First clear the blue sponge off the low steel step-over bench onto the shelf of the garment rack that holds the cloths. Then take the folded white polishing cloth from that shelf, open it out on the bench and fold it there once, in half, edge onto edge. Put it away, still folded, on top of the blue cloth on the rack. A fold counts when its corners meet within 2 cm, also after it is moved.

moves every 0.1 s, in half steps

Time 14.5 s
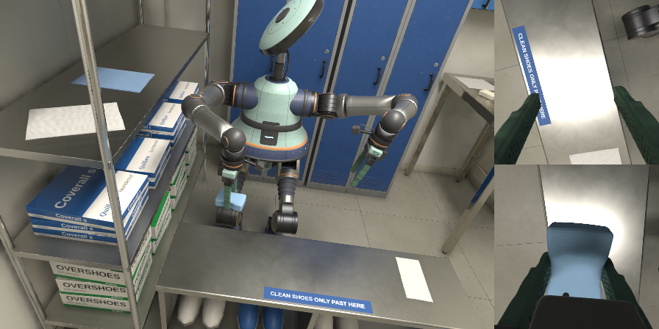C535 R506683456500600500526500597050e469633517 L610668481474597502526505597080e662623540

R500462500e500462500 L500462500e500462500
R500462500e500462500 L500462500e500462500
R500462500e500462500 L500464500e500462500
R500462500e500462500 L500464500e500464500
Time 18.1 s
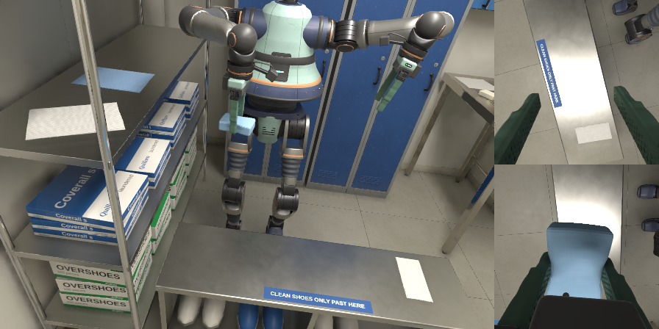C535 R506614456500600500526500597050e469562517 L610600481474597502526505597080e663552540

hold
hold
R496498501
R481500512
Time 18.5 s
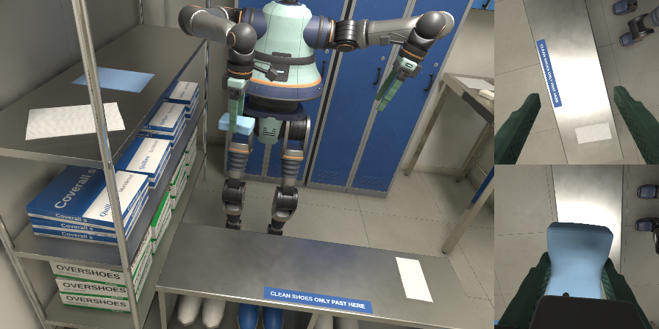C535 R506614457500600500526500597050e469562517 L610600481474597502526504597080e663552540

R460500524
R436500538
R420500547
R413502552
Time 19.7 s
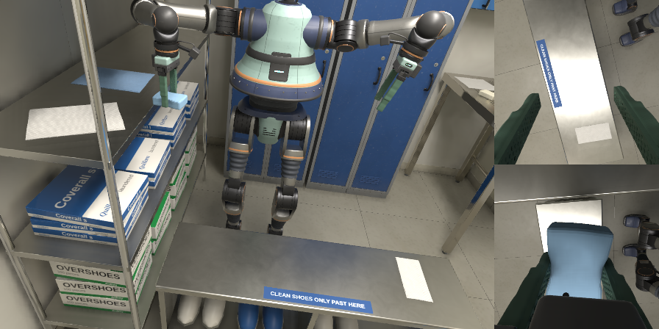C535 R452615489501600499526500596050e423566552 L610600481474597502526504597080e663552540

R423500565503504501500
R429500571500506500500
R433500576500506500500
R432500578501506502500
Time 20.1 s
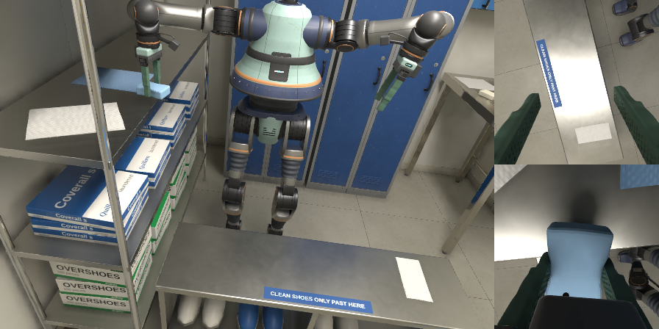C535 R436616505501600499530501595050e416570571 L610600481474597502526504597080e663552540

R436500577501506502500
R437500579502506499500
R435500580502508499500
R434500578501508502500
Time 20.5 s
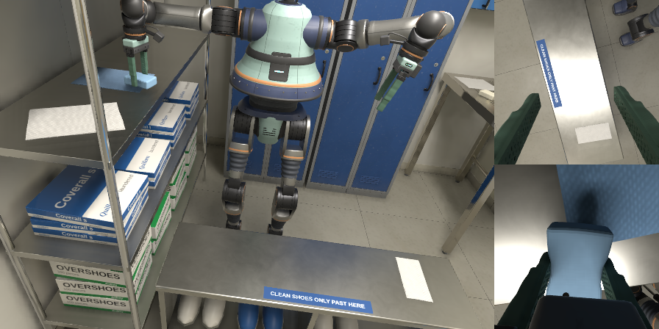C535 R422616523501600499535500593050e414574590 L610600481474597502526504597080e663552540

R436500577501506502500
R434500578503506501500e512528568
R436502577503506501500e514526563
R439502580500508500500e519518564
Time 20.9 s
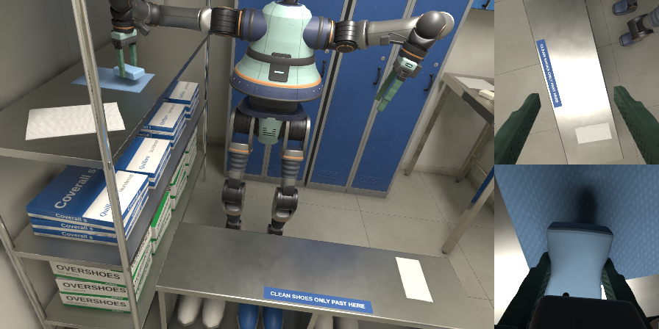C535 R407616540500600500540500592050e416580606 L610600481474597502526504597080e663552540

R445500584500508500500e523500568
R455502593503508501500e528482577
R467500597503510501500e537472582
R480498601501512502500e546464585 Le501498502
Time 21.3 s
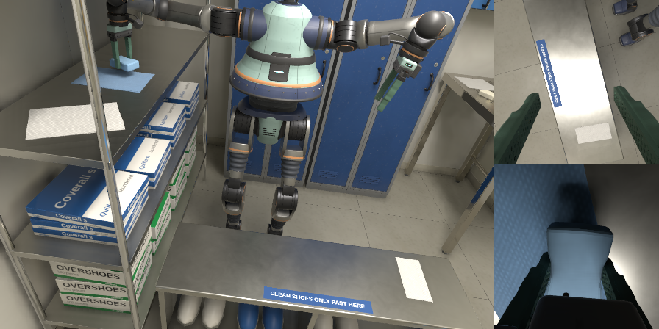C535 R398616561500600500546500589050e423577623 L610599481474597502526504597080e663552540

R490502599500510500500e557454585
R497502600500512500500e562452576
R499500601500512500500e567468570
R498504598502512499500e562488559
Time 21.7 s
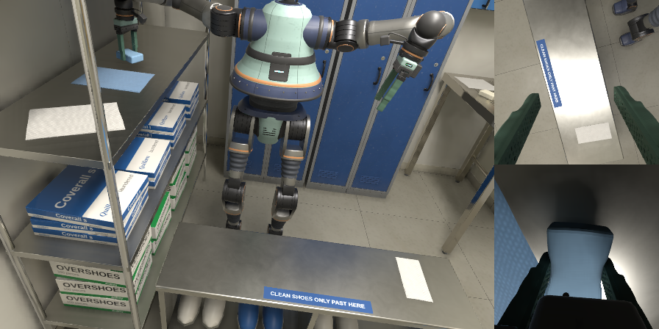C535 R397617583500600500554500584050e436568640 L610600481474597502526504597080e663552540

R499510589502510499500e553504546
R499522556502506499500
R499530524
R498522505
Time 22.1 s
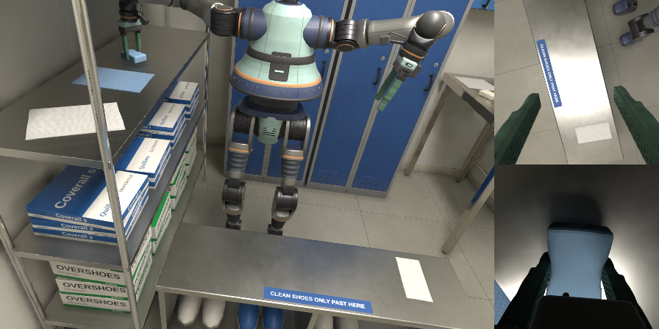C535 R397622594500600500557499582050e444570647 L610600481474597502526504597080e663552540

hold
hold
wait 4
R500498500
R500498500498502501500
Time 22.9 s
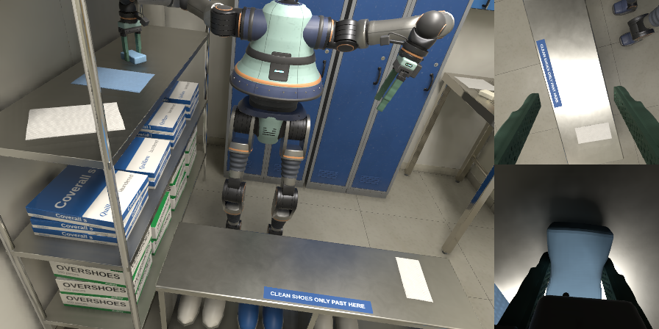C535 R397622594500600501557499582050e444570647 L610600481474597502526504597080e663552540

hold
R500500500500500500500
R500500500500500500524
hold
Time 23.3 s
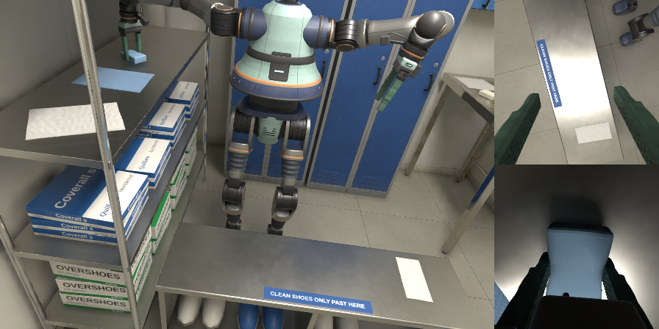C535 R397622594500600500558500582055e444570647 L610600481474597502526504597080e663552540

hold
hold
hold
hold
R500496500
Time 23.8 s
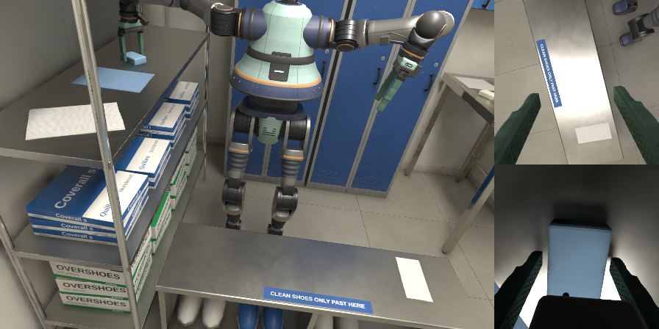C535 R397622594500600500558500581074e444570647 L610600481474597502526504597080e663552540

R500478500
R500458496
R502452471500502500500
R503460443500504500500e464486469
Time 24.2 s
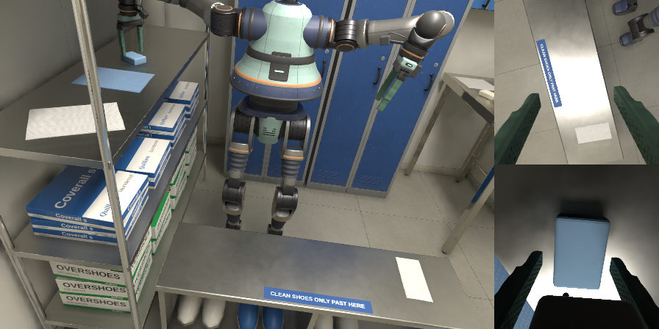C535 R397614591500600500558500581074e443567645 L610600481474597502526505597080e663552540

R504480419502508499500e450490455
R506496405500510500500
R505500414500508500500e457478450
R504500438500506500500e471474460
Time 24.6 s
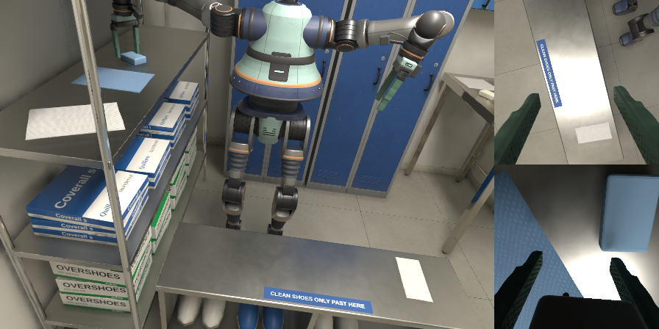C535 R398612573500600501563500577074e432564634 L609600481474597502526505597080e663552540

R502502467
hold
hold
hold
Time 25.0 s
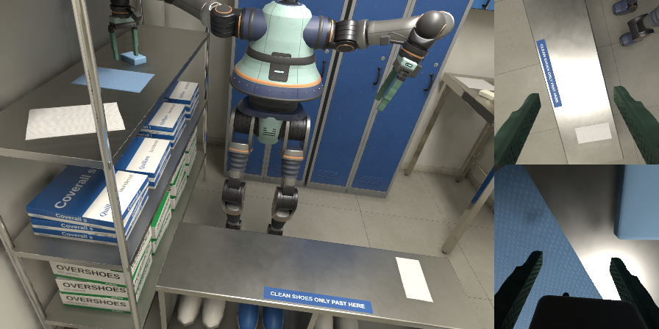C535 R398612569500600500564500577074e430562632 L610600481474597502526505597080e663552540

hold
R500500500
R500500494501498502500
R502502482502492506500
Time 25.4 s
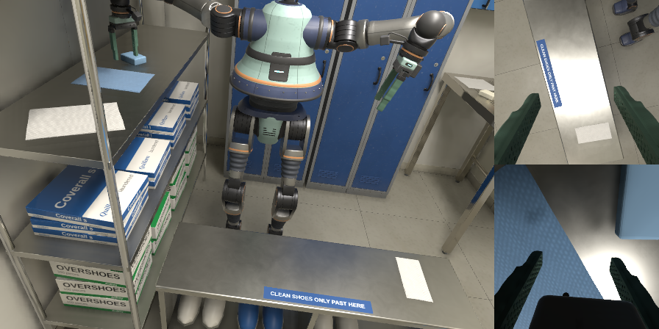C535 R398612568499600501563500577074e430562631 L610600481474597502526505597080e663552540

R505506468506484510497
R506510455508476514500
R505512448509472518495
R505512447509472518500
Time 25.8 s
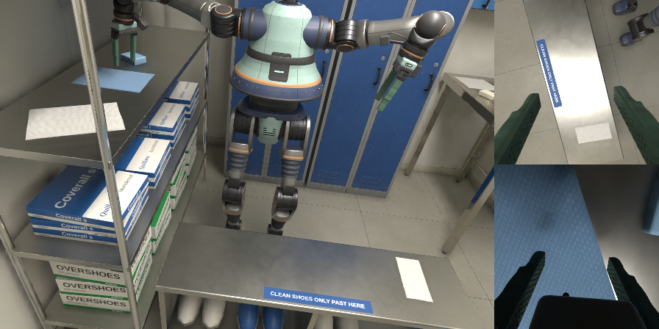C535 R400614557487599506548501588068e425562625 L610600481474597502526505597080e663552540

R505510447509472518497
R504510445509472518500
R505518448508474516500
R503532460505480513500
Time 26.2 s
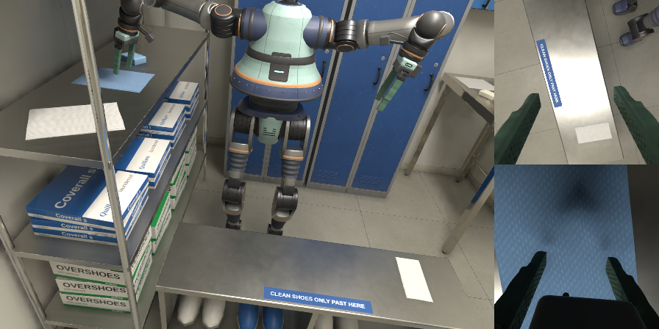C535 R401618546473596508530500595065e420563614 L610600481474597502526504597080e663552540

R503540475503488507500
R503536490
R501524497
R500510500
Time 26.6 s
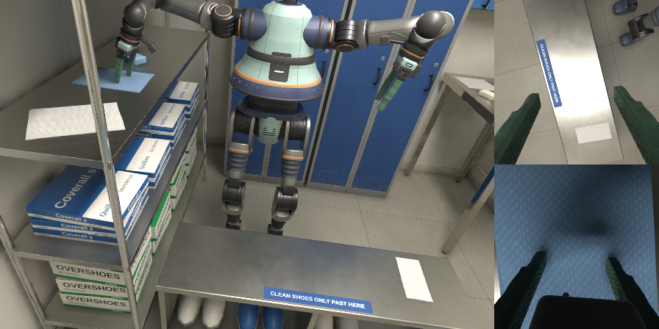C535 R401623544470595508527500596065e419564610 L610600481474597502526505597080e663552540

R501508502500500500497
hold
R501508502502500499490
hold
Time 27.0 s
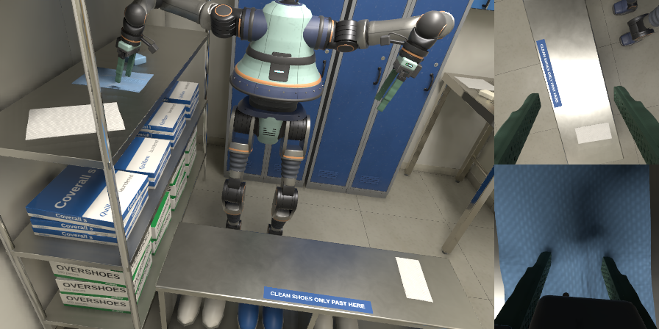C535 R401623544469595508527500596055e419564610 L610600481474597502526505597080e663552540

R498508501499500498509
hold
hold
R501508502
hold
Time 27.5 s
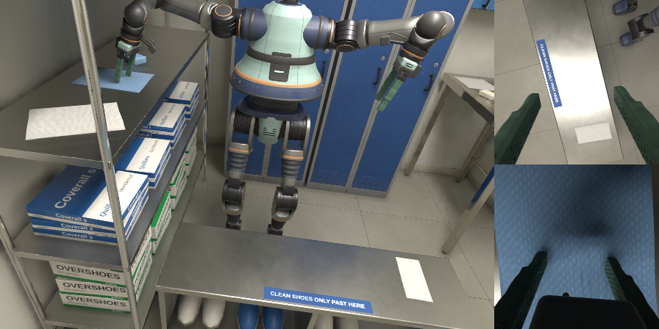C535 R401623544470595508527500596063e419564611 L610600481474597502526505597080e663552540

R511508500
R530508499e497512499
R546508497501498497500e496512495
R554506496
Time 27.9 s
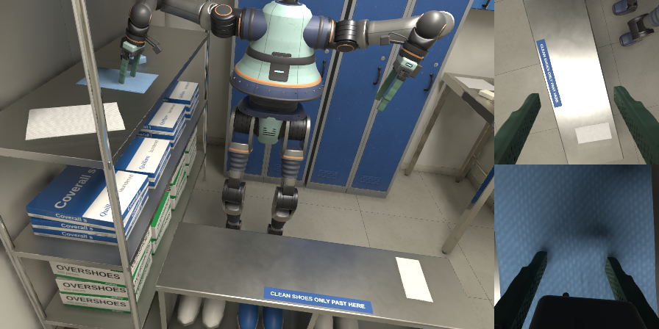C535 R406623543469595508526500597064e418565610 L610600481474597502526505597080e663552540

R556506495
R558506494500498500500 L500500500
R556506495
R552504496501498497500
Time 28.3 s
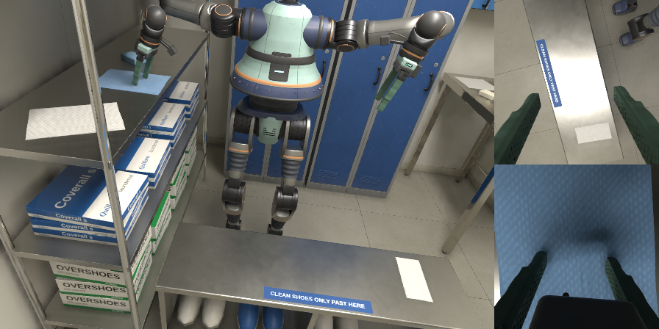C535 R418623542469595508525500597064e417567606 L610600481474597502526504597080e663552540

R537492496
R517470495
R494454479498506494491
R475456448496512484500
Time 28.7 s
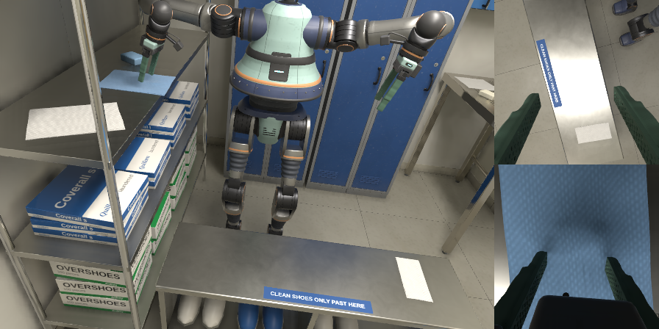C535 R422617540471595507526500597060e416569602 L610600481474597502526505597080e663552540

R469466433495514483490
R472480440494512485500
R483490462496508491500
R492494484499504496500
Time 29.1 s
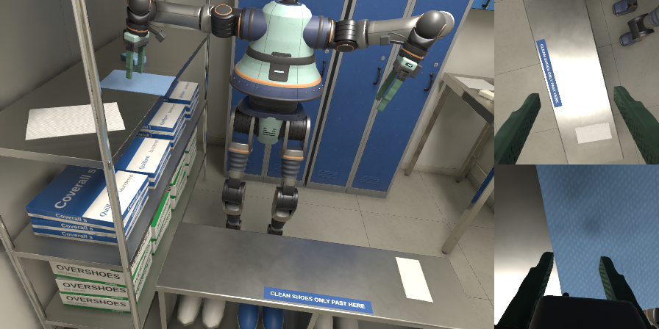C535 R417612527484598506534500594050e414573591 L610600481474597502526505597080e663552540

hold
hold
hold
hold
R497502493500494500500 L477502501500498506500
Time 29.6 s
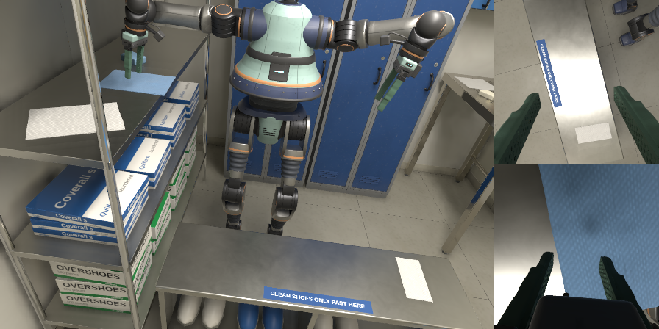C535 R416612527484598506535500594050e414573591 L610600481474597502526505597080e663552540

R493500483499490498500 L449506503503498512497
R490500476500486496500 L425508506504496520500
R488500470500482496500 L406508507504494526500
R489500466500480496500 L397510506505494528500
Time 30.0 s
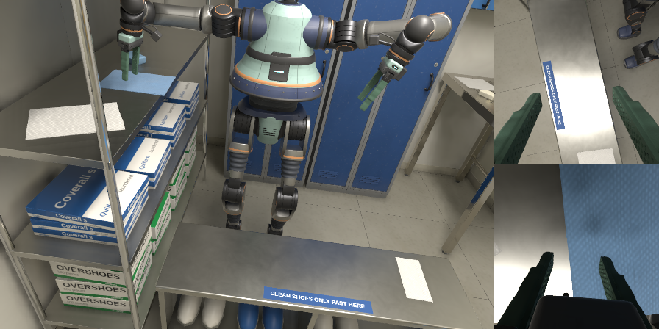C535 R415612522486599505525499597050e414575587 L594601482461592504522505597077e661553537

R488500464500478496500 L395510505505494528497e482500477
R485500463500476496500 L397510506505494528500
R485500463499476496500 L395508507505494528500
R485500463499478496500 L395508507505494528500
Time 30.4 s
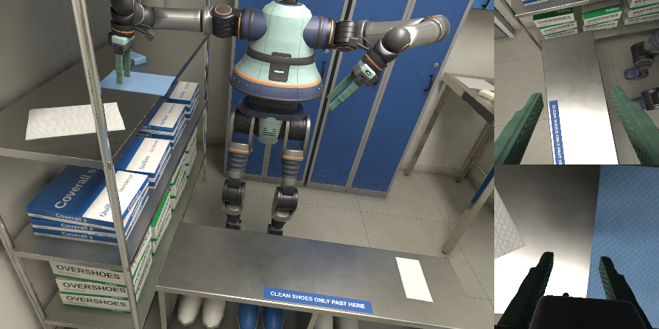C535 R412612514489599503507498600050e414578579 L571603484443582505516505599074e657554531

R485500463500478494500 L397508506505494528496
R485500463500476494500 L397510506503492529500e475514469
R485500463500476496500 L396508504503492529500e472514468
R485500463500476496500 L399508506505494528500e466520464
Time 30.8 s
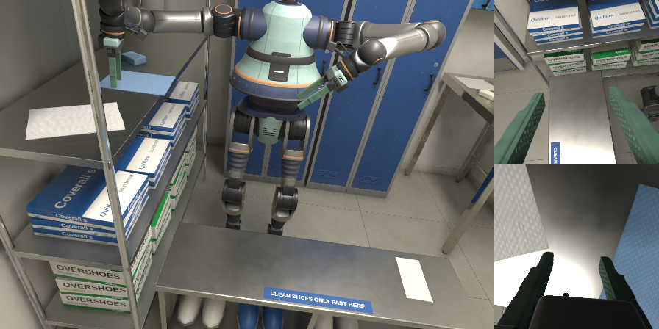C535 R409612506493600501489498599050e416579571 L548605485427568504510505599070e651557524

R487500462500476496500 L396508504505494530497e461526462
R488500464500478496500 L398508504503494529500e459532462
R486500465499478496500e510496466 L401506505503494529500
R487500467499480496500e510490466 L401506505505494528500
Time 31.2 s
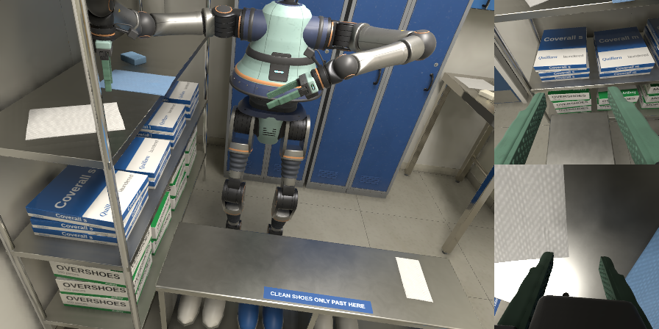C535 R406612498497600500471499596050e418580563 L526607486414550503505503600067e641564515

R488500470499482498500 L405506503504494526497
R490500476499484498500 L422506503503494523500
R493500481501488497500 L445504502502496516500
R496498491499494498500 L473500502501498508500
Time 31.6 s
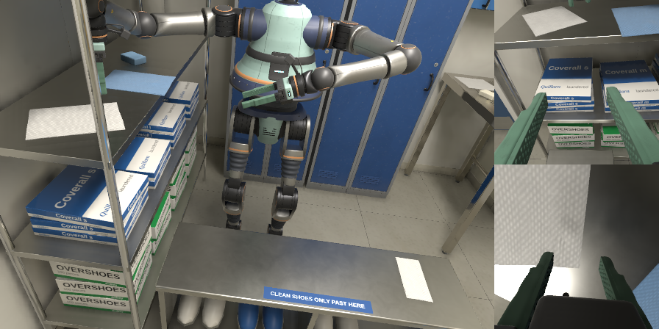C535 R404612492500600500460499592050e421578557 L508608487407535501501500600064e632573509

R499498496 L491500499
R500500500500500500500
hold
hold
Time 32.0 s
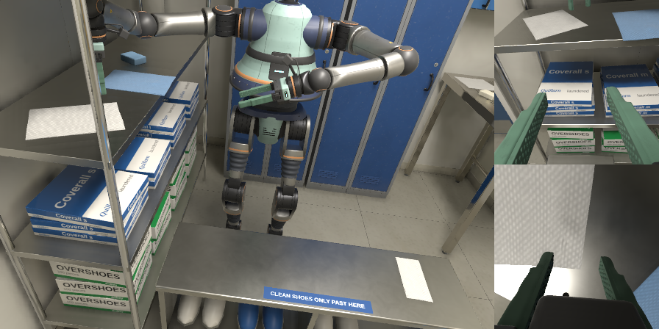C535 R404612492500600500459500591050e421578556 L507608487406534500500500600064e631574508

R508510488501500502500
R518524474503502501500
R521542470504502500500
R518554476503502501500
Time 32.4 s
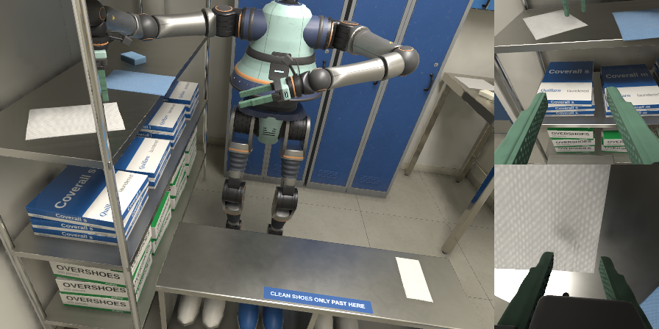C535 R407617487499600502460498592050e423580552 L507608487406534500500500600064e631574508

R510548487
R503532497
R500516500500500500500
hold
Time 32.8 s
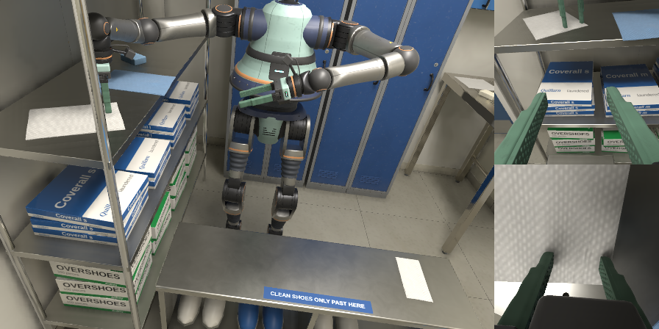C535 R408624486499600502461498592050e423583552 L507608487406534500500500600064e631574509

hold
R500506500497500499500
R500504500495500498500
R498504501495500498500
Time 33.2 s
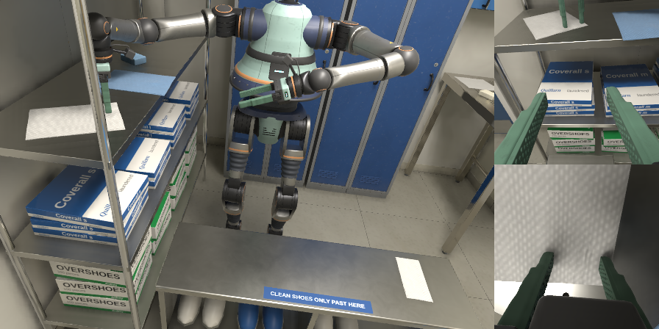C535 R408624486500600499461501592050e422583554 L507608487406534500500500600064e631574509

R500504500497500497500
R500504500497500499500
hold
hold
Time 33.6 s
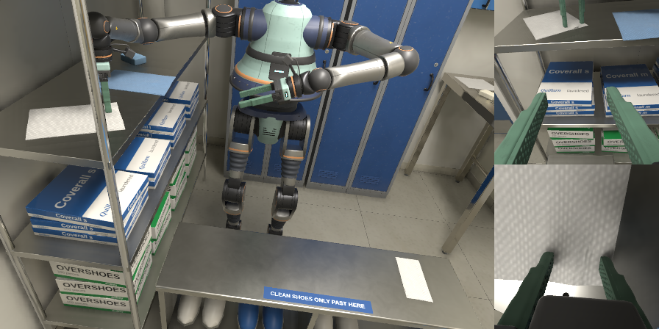C535 R408624486501600497461503592050e422583555 L507608487406534500500500600064e631574509

R509506501500506500500 L479502502501500502500
R518506502500514500500 L454502503
R526506500502522499500 L429502505500500504500
R532506500502526499500 L413502504
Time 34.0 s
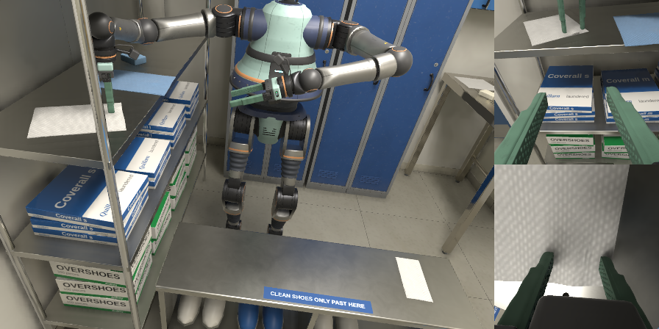C535 R411624486500600498470502595050e422584555 L498608488405533500500500600064e623575506

R539506500500530500500 L405504505500500504500
R541506501499532498500 L403504506500498506500
R541506501501530497500 L403504506500498506500
R541506501502530499500 L403504506500500506500
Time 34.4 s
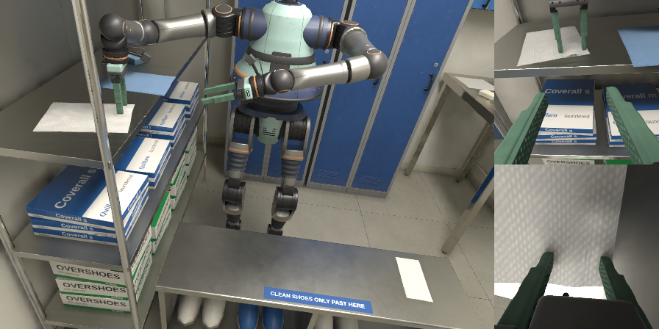C535 R420624486500600499492501600050e422585555 L477609489404529500500500600064e603578503

R539506502502530499500 L405504505500500506500
R537506501502530499500 L408502506500498504500
R532508500500524500500 L424502504500498504500
R524508501500518500500 L447502502
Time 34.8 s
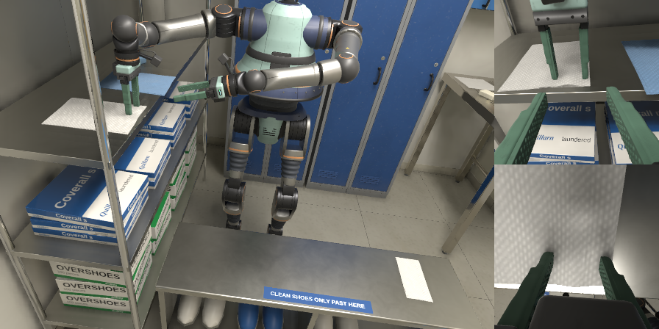C535 R427624486499600499513501599050e423586554 L457609491403525500500500600064e585584506

R515508500 L474504500
R506508500501504497500 L493502498
hold
R500508500500500500500
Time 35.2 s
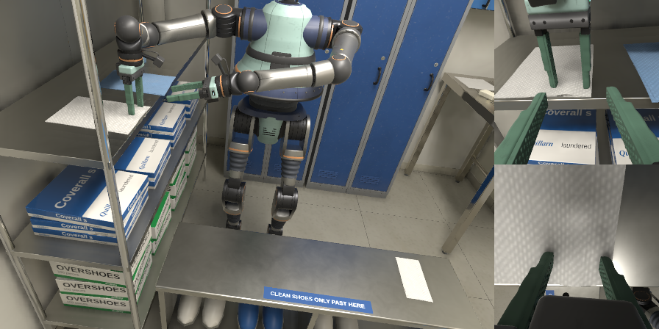C535 R429624486500600500518500598050e423586554 L454610491403524500500500600064e581585507

hold
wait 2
L499500496
hold
hold
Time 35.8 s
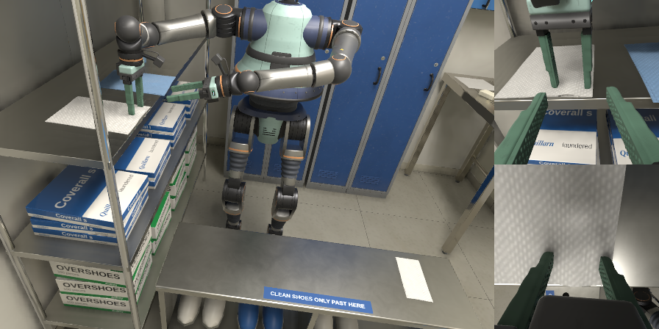C535 R429624486500600500518500598050e423586554 L454610491403524500500500600064e581585507

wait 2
R500508500500500500490
R501508504500500500490
R501508508502500499490
R501508508500500500494
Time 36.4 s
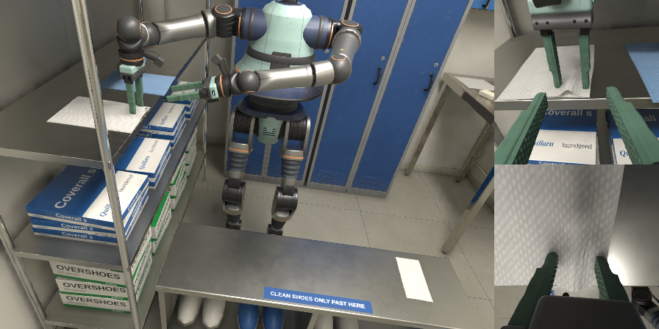C535 R430624487500600500518500598038e422586555 L454610491403524500500500600064e581585507

R501508508498500501490
R500508511
R499508509500500500490
R500508511503500501490
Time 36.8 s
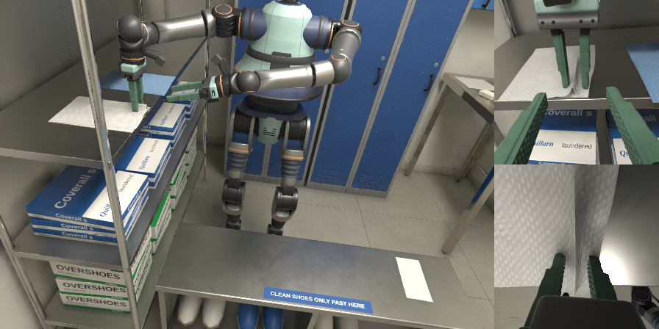C535 R430624489500600499518501598019e421586557 L454610491403524500500500600064e581585507

R500508511504500500490
R500508511504500499493
R501508508502500499495
R501508513501500502495
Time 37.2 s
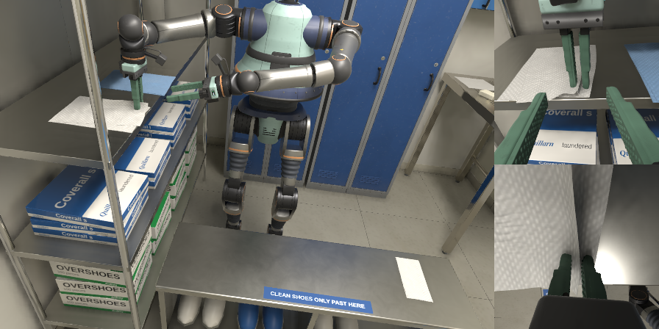C535 R430624490500600500518500598009e421586558 L454610491403524500500500600064e581585507

R501506514501500502495 L500502500
R500504511
R500502504
hold
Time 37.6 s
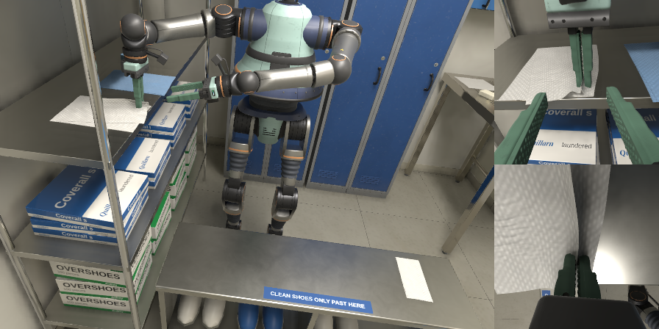C535 R430624492500600500518500598002e420586560 L454610491403524500500500600064e581585507

R500500500
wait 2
R511484500
R521468498e501480491
R529456497e501468487
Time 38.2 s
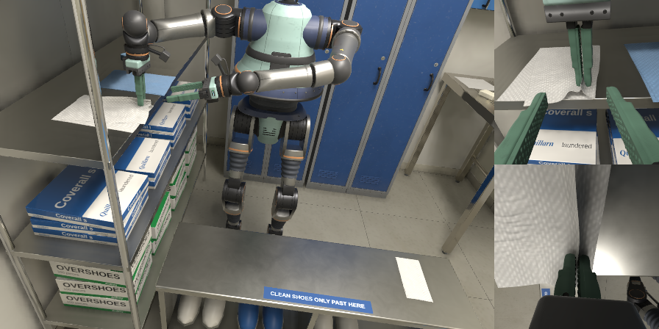C535 R433620492500600500518500598002e420584559 L454610491403525500500500600064e581585507

R529452497e502466488
R527458498e504472488
R523464499e504474488
R514480499e503482490
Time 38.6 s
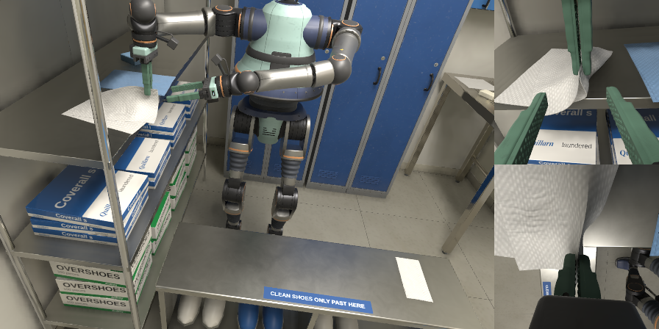C535 R439611492499600500518500598002e421577556 L454610491403524500500500600064e581585507

Re501494497
R500500500
R500500500499500498500
L500500500
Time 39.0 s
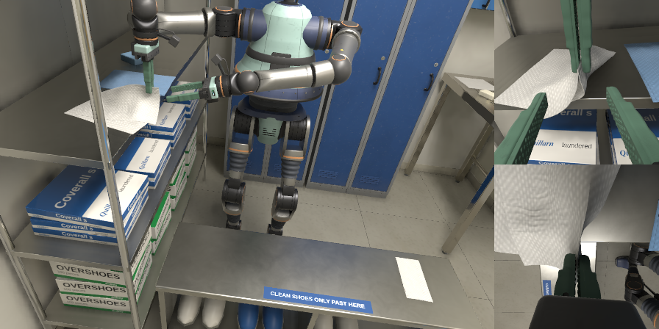C535 R439610492500600500518500598002e421577556 L454610491403525500500500600064e581585507

R500500500
hold
L496502501498500501497
L483504500
L470508499500500500496
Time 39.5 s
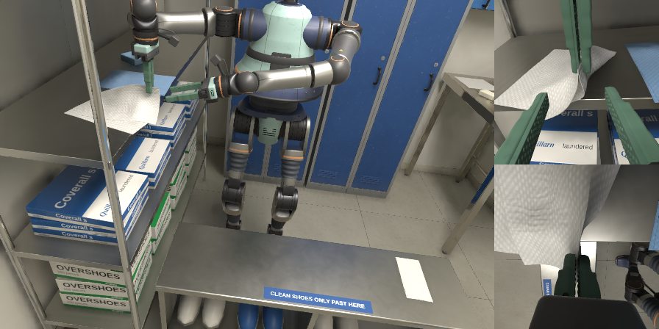C535 R439610492500600500518500598002e421577556 L453610491403524500500500600061e580586508

L460510501
L458512502
L460510501
L468510500
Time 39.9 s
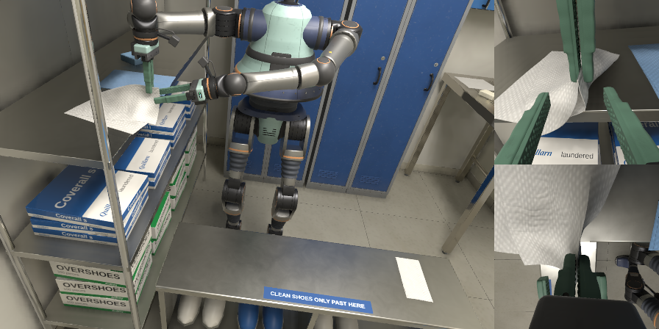C535 R439610492500600500518500598002e421577556 L444613491403524500500500600058e570590513

L483504500500500500500
L496502500500500500497
L502500499500500500497
L500500500500500500486
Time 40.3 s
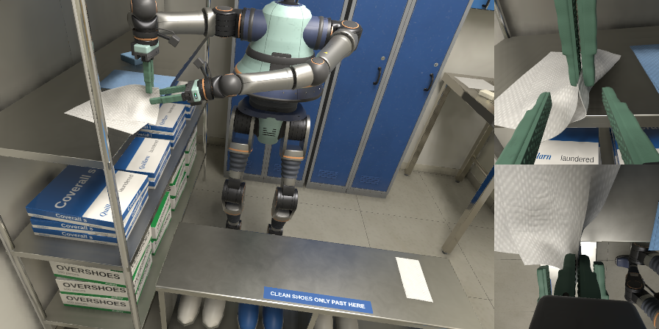C535 R439610492500600500518500598002e421577556 L441613491403524500500500600055e567591515

hold
hold
hold
L502500499500500500486
